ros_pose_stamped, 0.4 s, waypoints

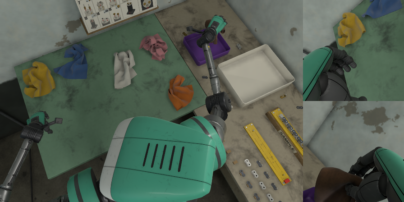R 592 -690 999, 31 -52 -79, 40 -68 61, 10, tips 15 36 123, 21 61 126, 4 60 125, -13 57 122, -27 57 109. L 454 319 984, 0 0 -100, -100 -2 0, 59, tips 14 -9 124, 21 -84 125, 4 -84 125, -13 -85 122, -28 -87 109. Base. Camera -59 29 2042, 35 -17 -92, -45 -90 0
right_pose: {position: {x: 0.5918, y: -0.6903, z: 0.9989}, orientation: {x: 0.914, y: 0.249, z: 0.084, w: 0.310}}
right_gripper: {position: 0.0097}
right_thumb: {thumb_x: 0.0150, thumb_y: 0.0360, thumb_z: 0.1234}
right_index: {index_x: 0.0210, index_y: 0.0609, index_z: 0.1256}
right_middle: {middle_x: 0.0040, middle_y: 0.0605, middle_z: 0.1250}
right_ring: {ring_x: -0.0130, ring_y: 0.0570, ring_z: 0.1223}
right_little: {little_x: -0.0275, little_y: 0.0572, little_z: 0.1089}
left_pose: {position: {x: 0.4535, y: 0.3191, z: 0.9835}, orientation: {x: -0.713, y: 0.702, z: 0.002, w: 0.002}}
left_gripper: {position: 0.0594}
left_thumb: {thumb_x: 0.0145, thumb_y: -0.0095, thumb_z: 0.1242}
left_index: {index_x: 0.0213, index_y: -0.0838, index_z: 0.1255}
left_middle: {middle_x: 0.0043, middle_y: -0.0840, middle_z: 0.1252}
left_ring: {ring_x: -0.0125, ring_y: -0.0851, ring_z: 0.1217}
left_little: {little_x: -0.0279, little_y: -0.0870, little_z: 0.1095}
base: {forward: 0.0000, left: 0.0000, turn_left: 0.000}

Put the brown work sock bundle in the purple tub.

right_pose: {position: {x: 0.5923, y: -0.6905, z: 0.9462}, orientation: {x: 0.921, y: 0.247, z: 0.079, w: 0.291}}
right_gripper: {position: 0.0000}
right_thumb: {thumb_x: 0.0159, thumb_y: 0.0480, thumb_z: 0.1194}
right_index: {index_x: 0.0202, index_y: 0.0529, index_z: 0.1232}
right_middle: {middle_x: 0.0042, middle_y: 0.0569, middle_z: 0.1233}
right_ring: {ring_x: -0.0128, ring_y: 0.0555, ring_z: 0.1218}
right_little: {little_x: -0.0274, little_y: 0.0572, little_z: 0.1090}
left_pose: {position: {x: 0.4534, y: 0.3191, z: 0.9835}, orientation: {x: -0.713, y: 0.702, z: 0.002, w: 0.002}}
left_gripper: {position: 0.0597}
left_thumb: {thumb_x: 0.0146, thumb_y: -0.0092, thumb_z: 0.1242}
left_index: {index_x: 0.0213, index_y: -0.0840, index_z: 0.1255}
left_middle: {middle_x: 0.0043, middle_y: -0.0842, middle_z: 0.1253}
left_ring: {ring_x: -0.0125, ring_y: -0.0853, ring_z: 0.1218}
left_little: {little_x: -0.0278, little_y: -0.0870, little_z: 0.1095}
